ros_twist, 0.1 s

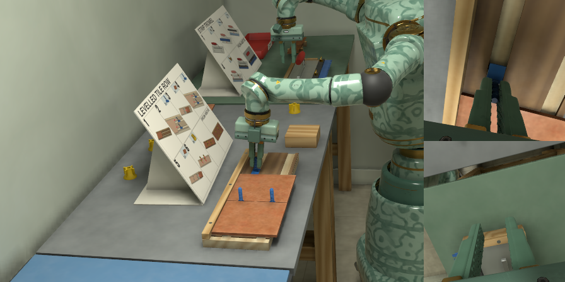R 400 -232 147, 0 0 -100, 97 -26 0, 26. L 561 422 55, 10 -3 -99, -96 25 -10, 8. Base. Camera 601 2054 799, 4 -92 -38, -99 0 -10

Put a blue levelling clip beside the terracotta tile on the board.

right_twist: {linear: {x: 0.000, y: 0.000, z: 0.000}, angular: {x: 0.00, y: 0.00, z: 0.00}}
right_gripper: {position: 0.026}
left_twist: {linear: {x: 0.010, y: 0.004, z: 0.001}, angular: {x: 0.10, y: 0.24, z: 0.01}}
left_gripper: {position: 0.000}
cmd_vel: {linear: {x: 0.000, y: 0.000}, angular: {z: 0.00}}
